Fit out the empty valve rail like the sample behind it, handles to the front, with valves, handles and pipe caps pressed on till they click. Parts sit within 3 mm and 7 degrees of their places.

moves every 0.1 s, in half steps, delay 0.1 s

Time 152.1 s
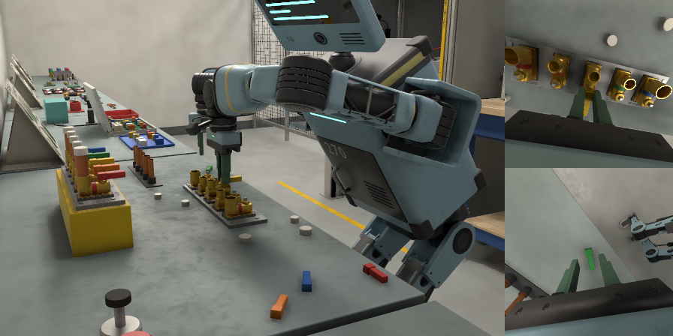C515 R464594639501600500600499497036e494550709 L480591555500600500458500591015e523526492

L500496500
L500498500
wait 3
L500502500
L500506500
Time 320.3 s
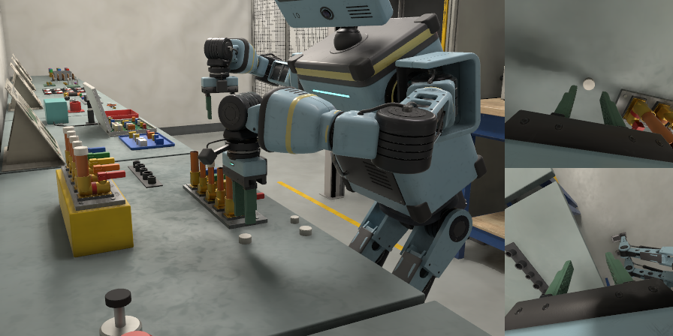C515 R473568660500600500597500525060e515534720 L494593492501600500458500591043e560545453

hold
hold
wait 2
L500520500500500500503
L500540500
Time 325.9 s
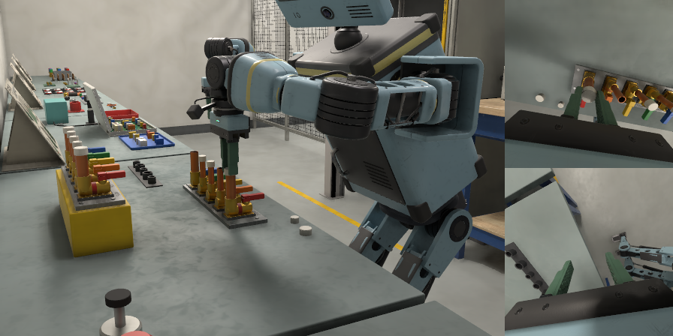C515 R473568660500600500597500525060e515534720 L486577522500600500458500591025e539534468

L500508500
L500506500
L500504500
hold
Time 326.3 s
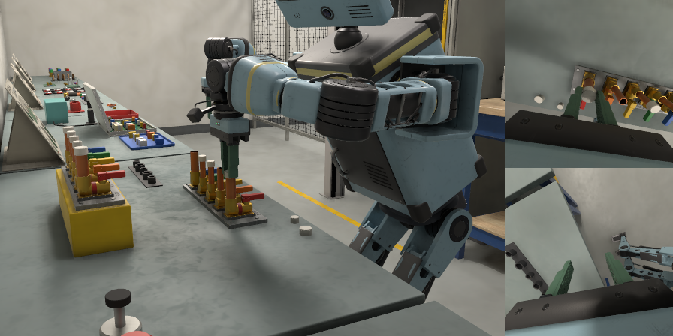C515 R473568660500600500597500525060e515534720 L486579522500600500458500591025e539535468

hold
hold
L500502500
L500504500
L500506500
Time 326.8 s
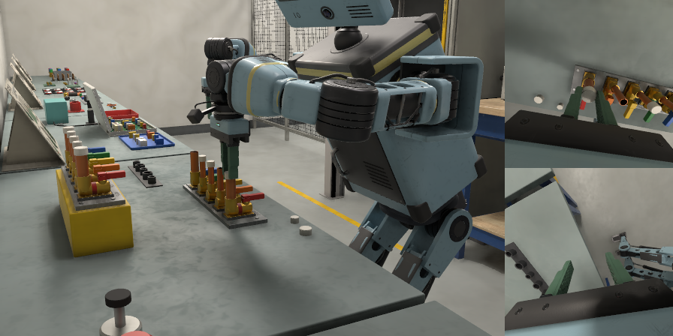C515 R473568660500600500597500525060e515534720 L486579522500600500458500591025e539535468

L500506500
L500508500
hold
hold
hold
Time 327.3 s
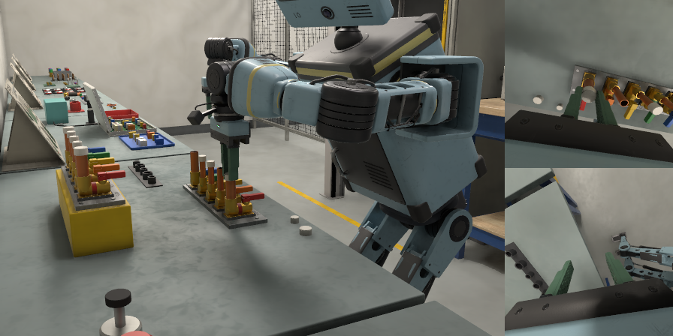C515 R473568660500600500597500525060e515534720 L486580522500600500458500591025e539536468

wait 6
L500500500
L500500500500500500516
hold
hold
hold
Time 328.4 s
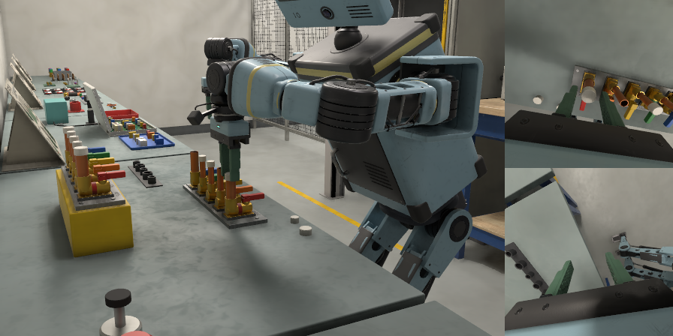C515 R473568660500600500597500525060e515534720 L486580522500600500458500591041e539536468

L500498500
L500486500
L504474499
L532468497
L563470497498500500503
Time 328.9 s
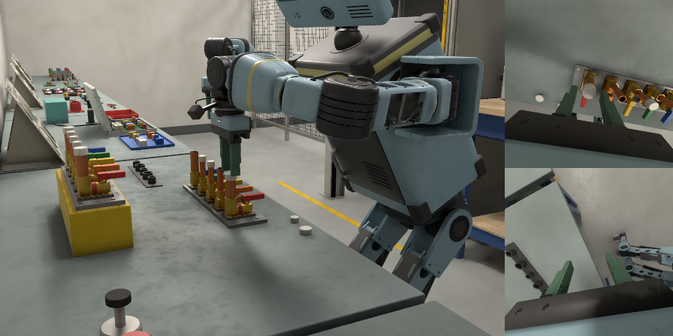C515 R473568660500600500597500525060e515534720 L486577522500600500458500591041e539534467

L584480494
L595494492500500500496
L601502492
L598508493500500498496
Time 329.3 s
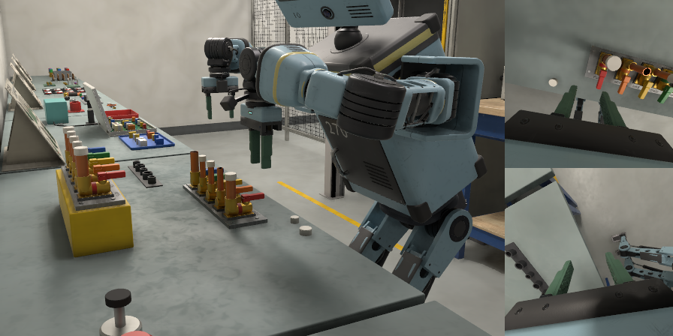C515 R473568660500600500597500525060e515534720 L506573521499600499458500591040e548533460

L581534495500500498497
L561562496500500498497
L533580498e524538487
L513584499
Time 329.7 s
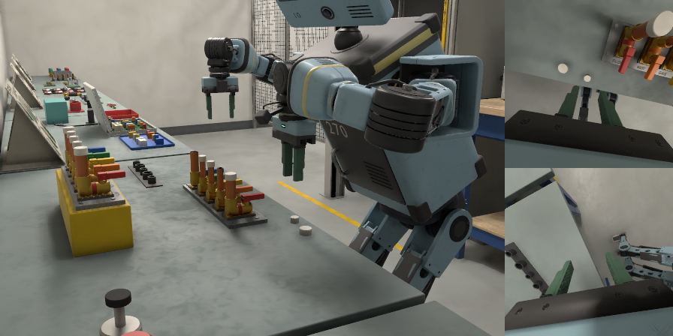C515 R473568660500600500597500525060e515534720 L520580520499600499458500591036e558537454

L502566500
L500540500
L500518500500502500503
hold
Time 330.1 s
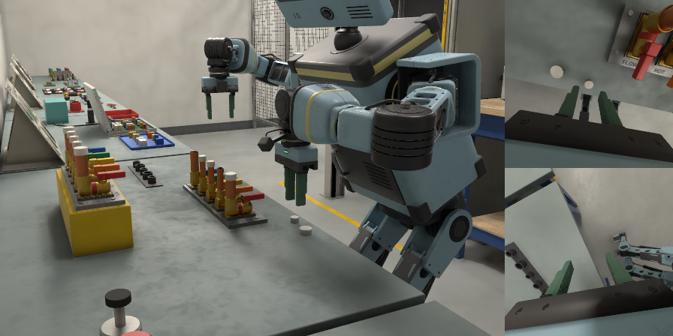C515 R473568660500600500597500525060e515535720 L522594520500600499458501591036e560544453

L500500500500500500497
hold
hold
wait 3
L498520500
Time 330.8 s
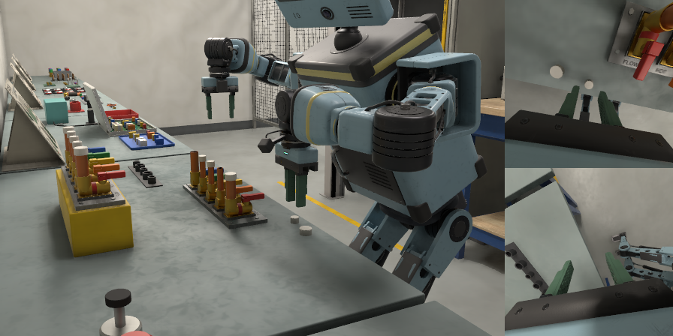C515 R473568660500600500597500525060e515535720 L522595520500600499459501591036e560545453

L499540498500498500503
L499550498
L499544498502500500495
L500528500
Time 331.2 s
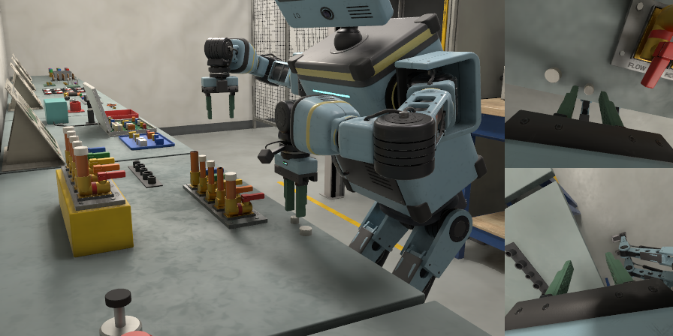C515 R473568660500600500597500525060e515535720 L522602519500600499458501591039e561549453

hold
hold
L500498500500500500496
hold
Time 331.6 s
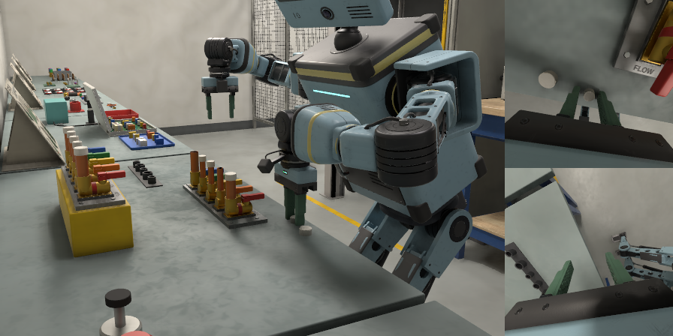C515 R473568660500600500597500525060e515535720 L522605519500600500458500591033e562551453

L500500500500500500496
hold
L500500500500500500496
hold
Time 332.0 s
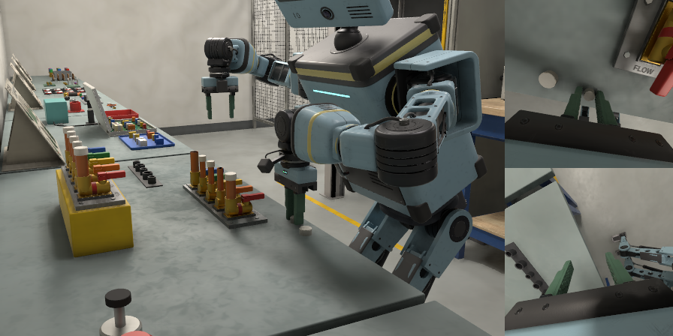C515 R473568660500600500597500525060e515535720 L522605519500600500458500591025e562551453

L500500500500500500496
hold
L500500500500500500496
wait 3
L500492500e498488500
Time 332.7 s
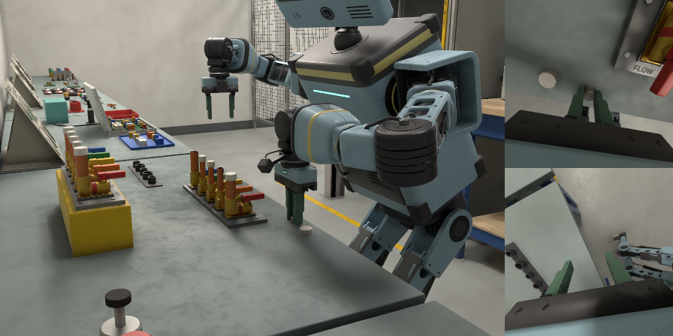C515 R473568660500600500597500525060e515535720 L522605519500600500458500591019e562551453

L500482500
L500468500
L500454500
L500438500
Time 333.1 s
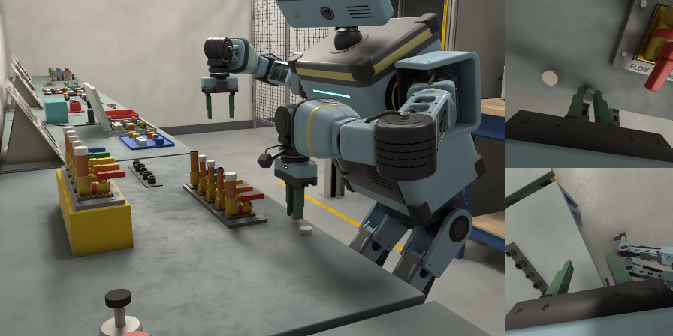C515 R473568660500600500597500525060e515535720 L522601519500600500458500591019e561548453

L500426500
L500420500
L496418501
L484424504e481452512
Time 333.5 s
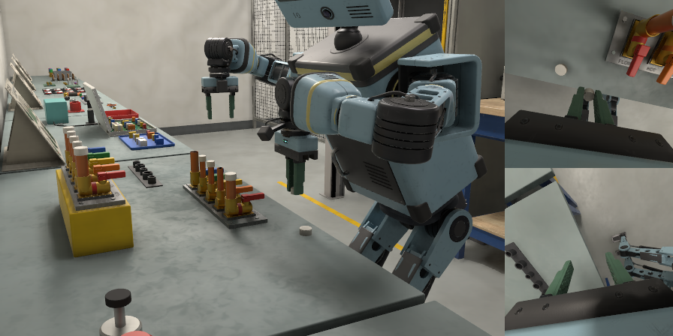C515 R473568660500600500597500525060e515535720 L522588519500600500458500591019e560540453

L470434511
L450456521
L433480529
L424496531
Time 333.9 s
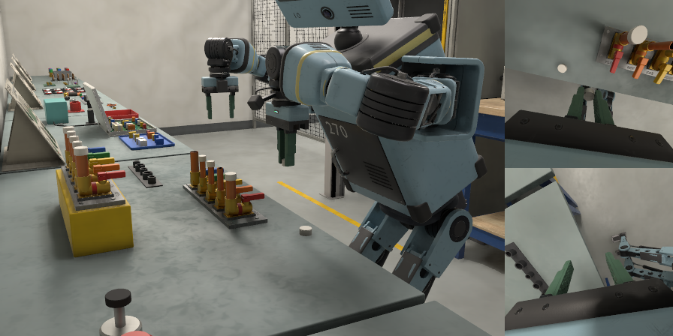C515 R473568660500600500597500525060e515535720 L517572521500600500458500591019e554532457

L422500532500500502500
L424500533
L424500533
L424500531
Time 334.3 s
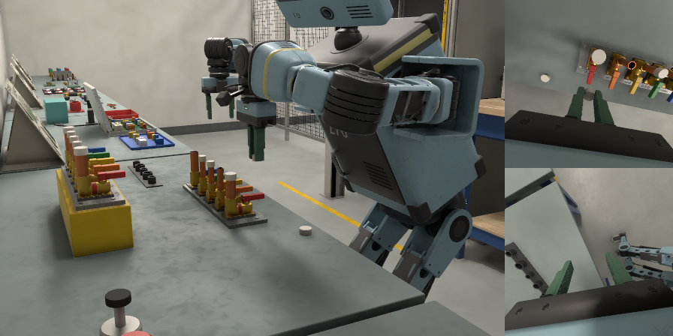C515 R473568660500600500597500525060e515535720 L499571529501600500458500591019e541531466

L426502531
L436504527
L450508521
L472512512500500502500
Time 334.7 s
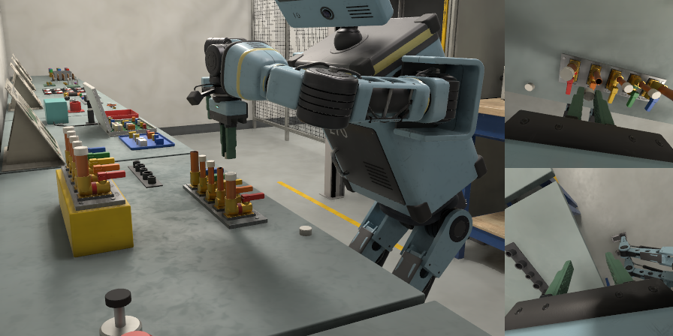C515 R473568660500600500597500525060e515535720 L483571536501600500458500591019e531531477

L491514504
L498510500
hold
hold
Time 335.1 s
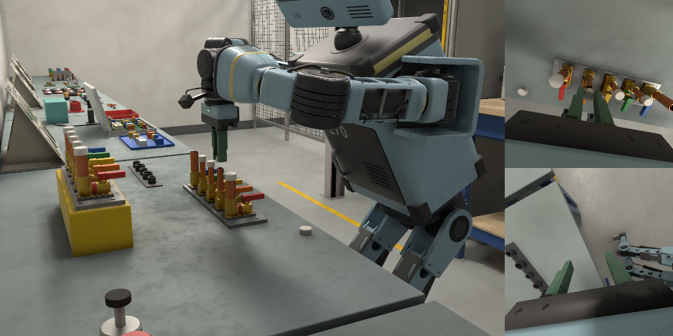C515 R473568660500600500597500525060e515535720 L479574537500600500458500591019e529532479

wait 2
L500502500
L500506500
L500510500
L500510500
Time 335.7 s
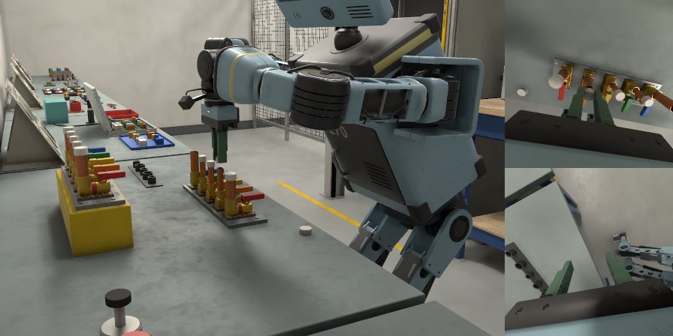C515 R473568660500600500597500525060e515535720 L479574537500600500458500591019e529532479

L500510500
L498510500
L498510500
L500508500
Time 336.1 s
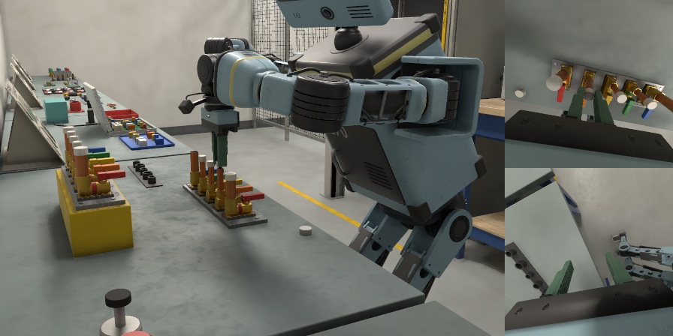C515 R473568660500600500597500525060e515535720 L479577537500600500458500591019e529533479

L500506500
L500506500
L500506500
L500506500
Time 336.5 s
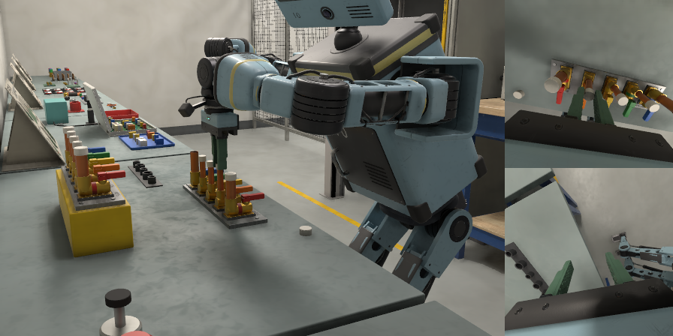C515 R473568660500600500597500525060e515535720 L479578537500600500458500591019e529534479

L500506500
hold
hold
hold
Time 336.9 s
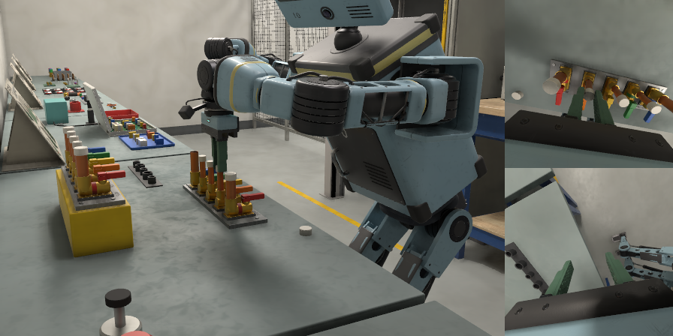C515 R473568660500600500597500525060e515535720 L479579537500600500458500591019e529535479

L500502500
L500504500
L500506500
L500506500
L500508500
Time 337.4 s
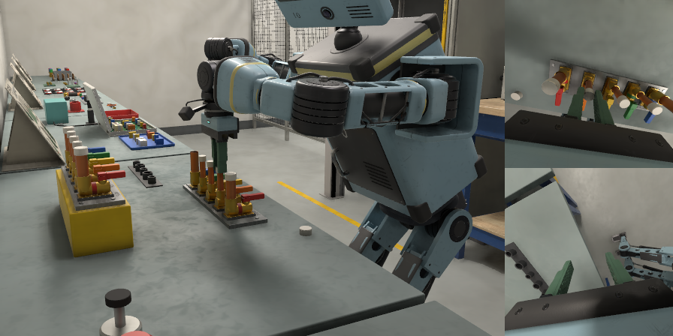C515 R473568660500600500597500525060e515535720 L479580537500600500458500591019e529535479

hold
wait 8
L500500500
L500500500500500500517
hold
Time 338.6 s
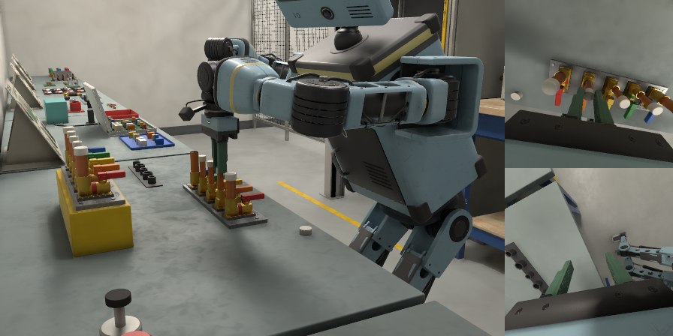C515 R473568660500600500597500525060e515535720 L479580537500600500458500591019e529535479

hold
hold
hold
L500490498
L502480499
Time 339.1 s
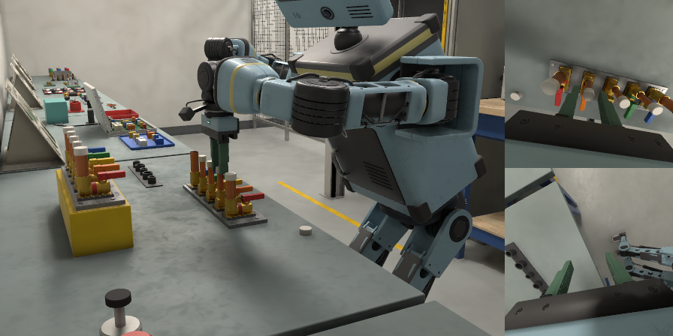C515 R473568660500600500597500525060e515535720 L479580537500600500458500591036e529535479

L512466493
L525460481500500500504
L548470464
L568488449
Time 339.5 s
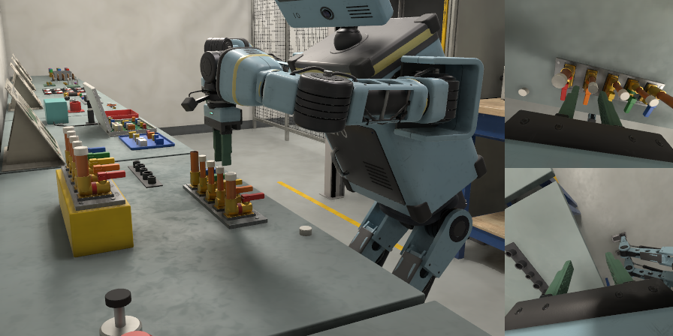C515 R473568660500600500597500525060e515535720 L482574535499600500458500591037e531532477

L578496443
L580498443
L580500443
L578500443
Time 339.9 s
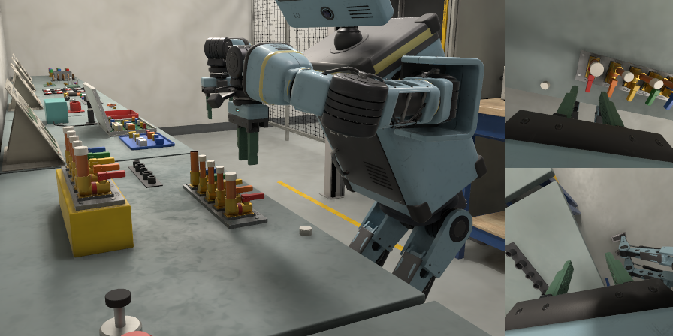C515 R473568660500600500597500525060e515535720 L496572525499600500458500591040e544533463

L578500441
L578502441
L578510443e595504457
L573524448499500498504
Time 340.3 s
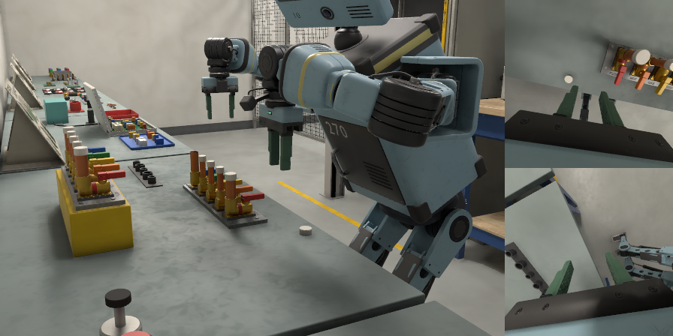C515 R473568660500600500597500525060e515535720 L515572511499600500458500591040e562534452

L548554464
L523580483
L508582494500500500500
L502568499
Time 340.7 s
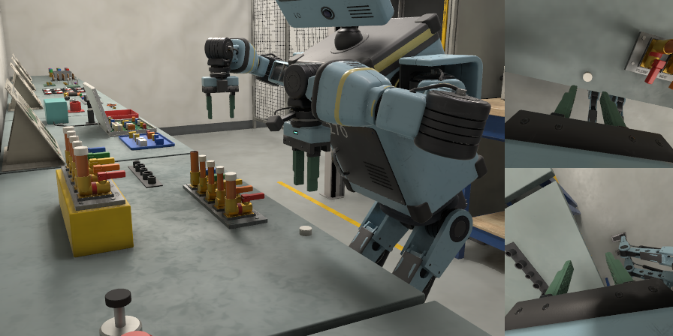C515 R473568660500600500597500525060e515535720 L526580503500600500458500591044e577539447

L500548500
L500528500500500500503
L500512500
L500504500500500500496
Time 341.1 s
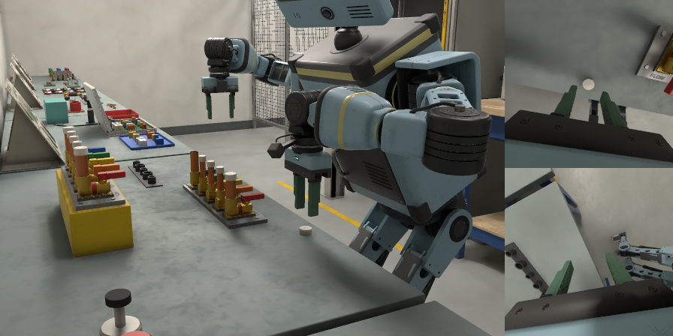C515 R473568660500600500597500525060e515535720 L526594503500600500458500591047e579545447

hold
hold
hold
L499520498
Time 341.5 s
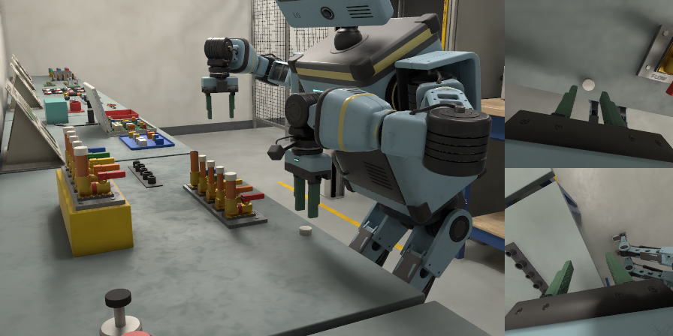C515 R473568660500600500597500525060e515535720 L526594503500600500458500591043e579545447

L499540498e504510499
L500548498500500500503
L500544498
L500528498500500500496
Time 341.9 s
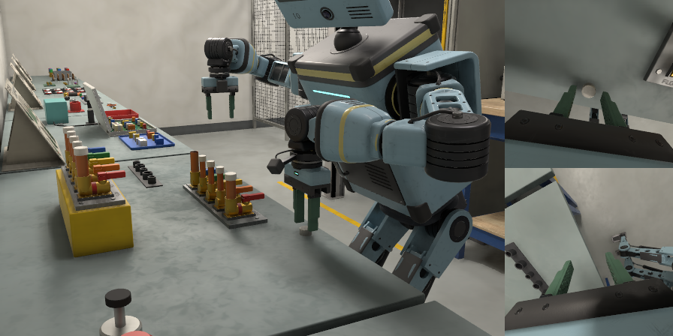C515 R473568660500600500597500525060e515535720 L526603502500600500458500591046e580547447

hold
L500500500500500500496
L500500500500500500496
hold
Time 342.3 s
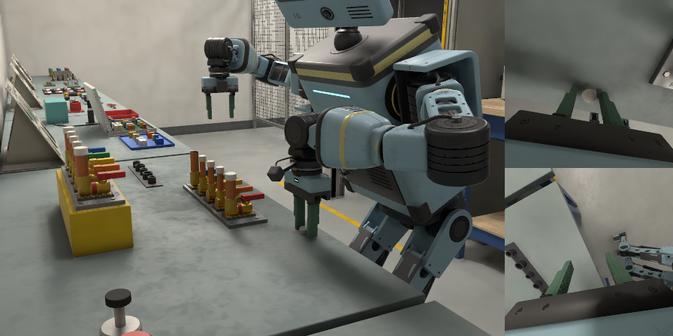C515 R473568660500600500597500525060e515535720 L526605502500600500458500591038e580549447

L500500500500500500496
hold
L500500500500500500496
hold
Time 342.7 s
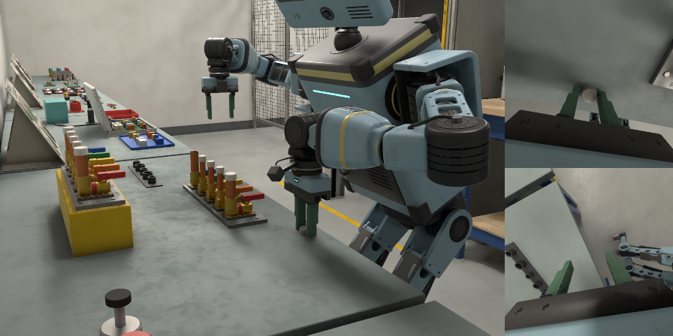C515 R473568660500600500597500525060e515535720 L526605502500600500458500591030e580549447

L500500500500500500496
hold
L500500500500500500496
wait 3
L500492500
L500482500
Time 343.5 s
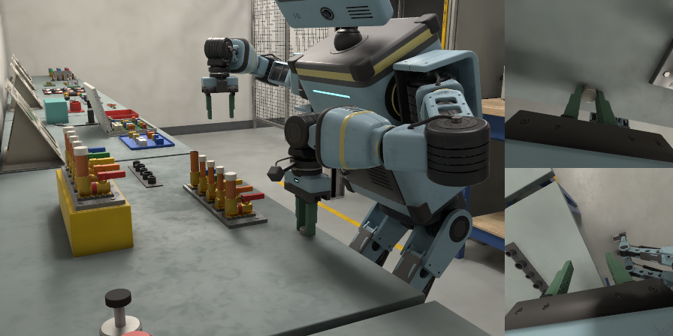C515 R473568660500600500597500525060e515535720 L526605502500600500458500591026e580549447

L500466500
L500450500
L498432500
L500420502
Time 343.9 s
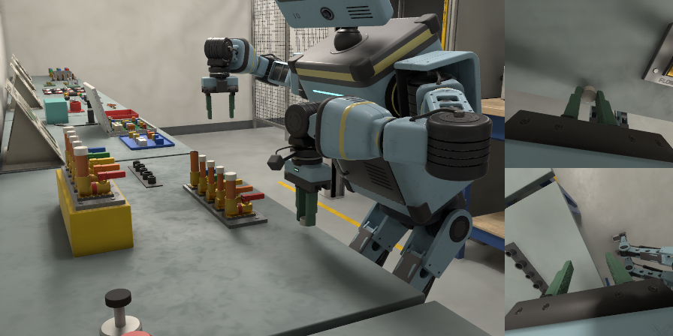C515 R473568660500600500597500525060e515535720 L526598502500600500458500591026e580546446

L497410503e485456501
L489408510
R500500500 L470422530
L450444552
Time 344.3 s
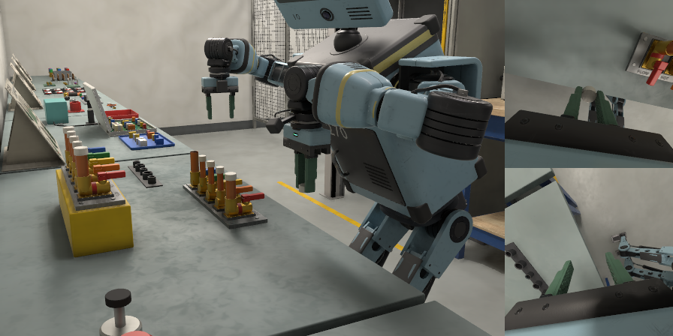C515 R473568660500600500597500525060e515535720 L526581502500600500458500591026e576537447

L436472567
L433490572
L430500574e411490550
L430502574502500500500
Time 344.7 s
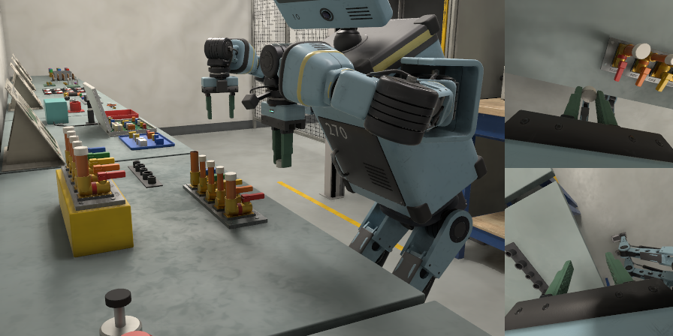C515 R473568660500600500597500525060e515535720 L513571516500600499458501591026e556533455

L429502573
L429502573
L429498573
L429498573
